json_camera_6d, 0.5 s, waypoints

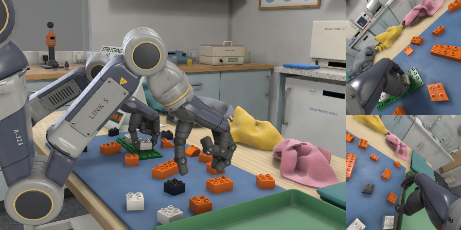R 51 91 707, -2 98 22, 92 -7 38, 52, tips 15 13 124, 24 80 125, 6 80 125, -10 40 66, -21 39 60. L -74 81 1042, -1 98 22, -90 9 -43, 10, tips 13 -28 124, 16 -63 126, 7 -45 63, -10 -43 56, -22 -42 51. Base. Camera 338, 2 -98 -22
{"right": {"position": [0.051, 0.091, 0.707], "rotation": [-0.385, -0.206, 0.900, 0.923, -0.068, 0.379], "gripper": 0.052, "thumb": [0.015, 0.013, 0.124], "index": [0.024, 0.080, 0.125], "middle": [0.006, 0.080, 0.125], "ring": [-0.010, 0.040, 0.066], "little": [-0.021, 0.039, 0.060]}, "left": {"position": [-0.074, 0.081, 1.042], "rotation": [0.439, 0.200, -0.876, -0.899, 0.091, -0.429], "gripper": 0.010, "thumb": [0.013, -0.028, 0.124], "index": [0.016, -0.063, 0.126], "middle": [0.007, -0.045, 0.063], "ring": [-0.010, -0.043, 0.056], "little": [-0.022, -0.042, 0.051]}, "base": [0.000, 0.000, 0.000]}

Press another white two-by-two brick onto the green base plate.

{"right": {"position": [0.051, 0.092, 0.706], "rotation": [-0.385, -0.206, 0.900, 0.923, -0.068, 0.379], "gripper": 0.052, "thumb": [0.015, 0.013, 0.124], "index": [0.024, 0.080, 0.125], "middle": [0.006, 0.079, 0.125], "ring": [-0.010, 0.040, 0.066], "little": [-0.021, 0.039, 0.060]}, "left": {"position": [-0.074, 0.078, 1.041], "rotation": [0.439, 0.201, -0.876, -0.898, 0.092, -0.429], "gripper": 0.000, "thumb": [0.016, -0.043, 0.121], "index": [0.017, -0.050, 0.121], "middle": [0.007, -0.045, 0.064], "ring": [-0.010, -0.043, 0.056], "little": [-0.022, -0.042, 0.051]}, "base": [0.000, 0.000, 0.000]}
